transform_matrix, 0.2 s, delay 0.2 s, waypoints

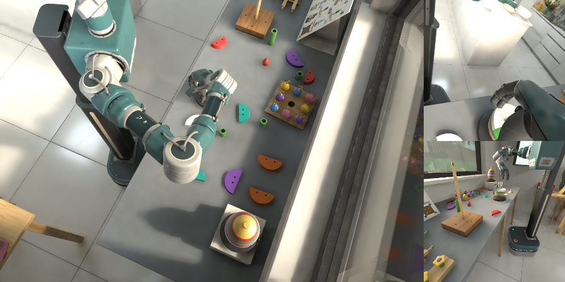R 331 -18 993, -12 -5 -99, -47 88 2, 63, tips 15 8 125, 24 86 126, 7 86 125, -10 40 66, -22 39 60. Base. Camera 384 -652 2061, 1 38 -93, 100 6 4
matrix: -0.872 -0.473 -0.123 0.331 -0.471 0.881 -0.046 -0.018 0.130 0.018 -0.991 0.993; gripper: 0.063; thumb: 0.015 0.008 0.125; index: 0.024 0.086 0.126; middle: 0.007 0.086 0.125; ring: -0.010 0.040 0.066; little: -0.022 0.039 0.060
base: 0.000 0.000 0.000

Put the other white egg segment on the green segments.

matrix: -0.974 -0.212 -0.084 0.331 -0.211 0.977 -0.015 -0.043 0.085 0.003 -0.996 0.963; thumb: 0.015 0.008 0.124; middle: 0.007 0.085 0.125; little: -0.022 0.039 0.059
